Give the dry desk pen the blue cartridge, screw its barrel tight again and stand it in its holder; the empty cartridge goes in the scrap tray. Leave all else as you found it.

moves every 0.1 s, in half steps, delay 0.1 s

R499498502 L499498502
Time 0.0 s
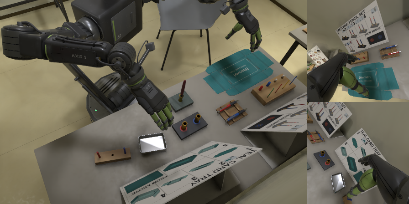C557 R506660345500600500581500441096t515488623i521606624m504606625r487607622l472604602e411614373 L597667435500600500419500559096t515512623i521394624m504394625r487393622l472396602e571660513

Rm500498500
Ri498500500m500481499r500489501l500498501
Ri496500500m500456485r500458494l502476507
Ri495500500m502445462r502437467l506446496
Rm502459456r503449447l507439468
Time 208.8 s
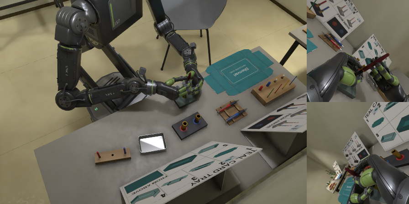C557 R541689400583500555555500417009t515533625i523557625m506557626r490542556l478542551e415708388 L544706402441499419419500559017t515469624i524437625m506437625r490460566l479461559e520719523

Lt500496500i500505500m500504500
Lt500496500i500505500m500504500
Lt501500500i500505500m500504500
Lt500501500i500505500m500505500
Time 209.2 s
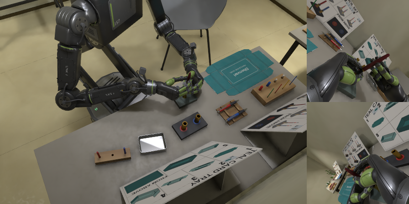C557 R541689400583500555555500417009t515533625i524557625m506557626r490543556l478542551e415708388 L544706402441499419419500559008t515465624i524442625m506442625r490460566l479461559e520719523

Li500501500m500505500
Lm500505500
Lt500494499i499503499m500501499
Lt501489497i499506498m500502498r500499498l500499498
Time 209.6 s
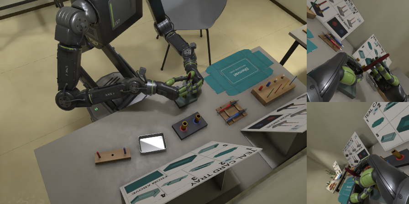C557 R541689400583499555555500417009t515533625i524557625m506556626r490543556l478542551e415708388 L544706402441499419419500559008t515468625i524445626m506446626r490460566l479461559e520719523

Lt501487496i499506498m499503497r500500497l501500497
Lm499504497r500500497l501500497
Li498506498m499505498r500500497l501500498
Lr500500497l500500498
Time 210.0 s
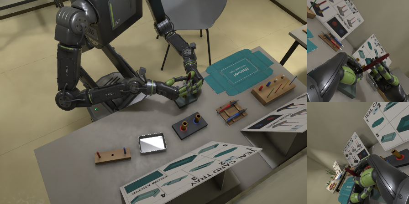C557 R541689400583499555555500417009t515533625i524557625m506556626r490543556l478542551e415708388 L544706402441499419419500559005t515465624i524446626m506445625r490460563l479461557e520719523

Lr500500497l500500498
hold
Lt501491498i499505498m500504498r500500498l500500498
Lt500497499i500502499m500502499r500499500l501500500
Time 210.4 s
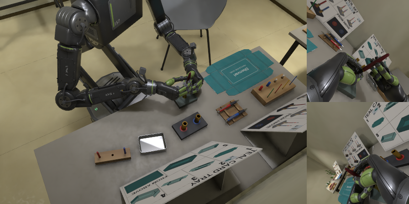C557 R541689400583499555555500417009t515533625i524557625m506556626r490543556l478542551e415708388 L544706402441499419419500559005t515466624i523446626m506445625r491460559l479461554e520719523

Lt500501500i500499500m500499500r500500501l500500501
Lt500503500i500497500m500497500
Lt500504500i500495500m500495500
hold
Li500495500m500495500r500500501l500500501
Lt500499500m500497500r500500502l500500502
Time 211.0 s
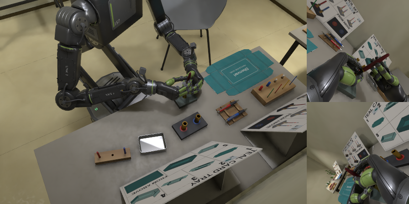C557 R541689400583499555555500417009t515533625i524557625m506556626r490543556l478542551e415708388 L544706402441499419419500559014t515470625i524441626m506441625r491460561l479461555e520719523

Ll500501502
Lr500500502l501501502
L501498504r500500502l500500502
Ll500500502
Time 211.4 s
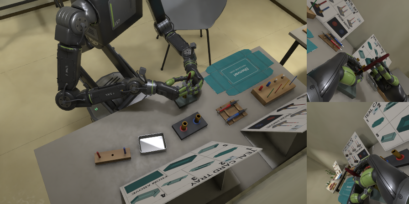C557 R541689400583500555555500417009t515533625i524557625m506556626r490543556l478542551e415708388 L544706402441499419419500559016t515469625i523438626m506438625r491460563l479462557e520719523

L499498504r499500502
L499498504l500500501
hold
hold
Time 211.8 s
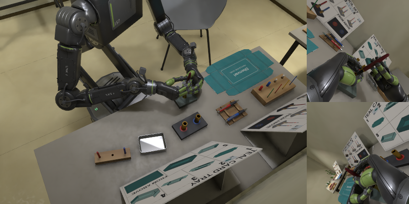C557 R541689400583500555555500417009t515533625i524557625m506556626r490543556l478542551e415708388 L544707403441499419419500559016t515469625i523438626m506438625r490460565l478461559e520719523

hold
Lt500494500i500505500m500505500
hold
Lt500494500i500506500m500505500
Lt501500500i500506500m500505500
Lt501496499i500502499m500502499
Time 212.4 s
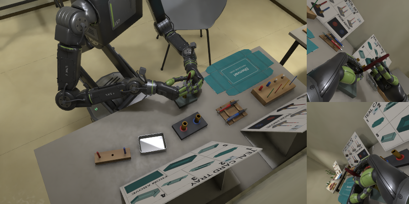C557 R541689400583500555555500417009t515533625i524557625m506556626r490543556l478542551e415708388 L544707403441499419419500559008t515465625i524442626m506442626r490460565l478461559e520719523

Lt501490497i499503498m500503498r500499499l501499499
Lt501486496i499503498m500503498r500500497l501500497
Li499504498l501500497
Li499506498m500505498r500500497l501500497
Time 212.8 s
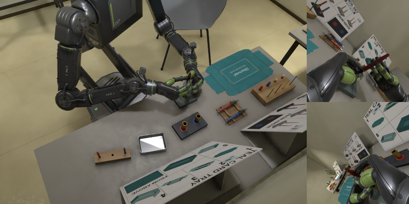C557 R541689400583500555555500417009t515533625i524557625m506556626r490543556l478542551e415708388 L544707403441499419419500559007t515464625i524443625m506443625r490460564l479461558e520719523

Lr500500497l501499497
hold
Lr500499497l500500498
Lr500499497l500500498
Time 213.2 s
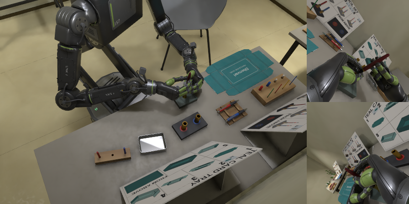C557 R541689400583499555555500417009t515533625i524557625m506556626r490543556l478542551e415708388 L544707403441499419419500559006t515464625i524443625m506443625r490460560l479460554e520719523

hold
hold
Li499505498r500499498l500499499
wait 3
Rt501514496i499496499m500490495 Lt502486495i499507498m499506497r499498500l500499500
R501498502501498502500t502523491i498492497m499486492r500500501l500500501 Lt503476490i498511496m499511494r500499501
R502498501500484500500t503531487i498488495m499482490 Lt504469485i497515494m499515492r500499500
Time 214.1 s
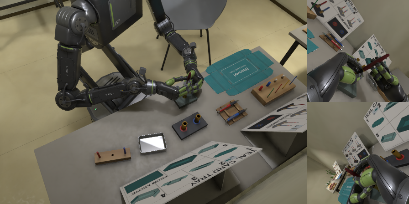C557 R541689400583500556556500417008t515533625i524557625m506556626r490543556l478542551e415708388 L544707403441499419419500559006t515464625i524443625m506443625r490458556l478459552e520719523

R506498498500470500500i498488495r499500500
R505500495500464500500m500482490 Li497515494
R503500495500464500500t504531487r500500499l500500499 Ll500500499
R503500495499464502500
